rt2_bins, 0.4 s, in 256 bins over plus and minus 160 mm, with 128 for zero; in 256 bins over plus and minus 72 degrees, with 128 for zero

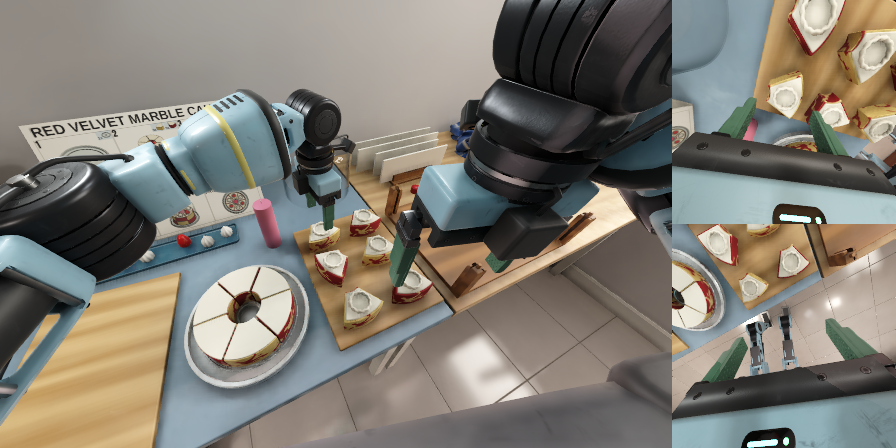R 330 -158 243, 0 0 -100, 0 -100 0, 110. L 581 -29 109, 0 0 -100, -93 -36 0, 75. Base. Camera 211 -12 458, 68 -10 -72, -15 -99 0

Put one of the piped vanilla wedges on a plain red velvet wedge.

0 128 128 128 128 128 128 0 127 125 94 128 128 134 82 128 128 128
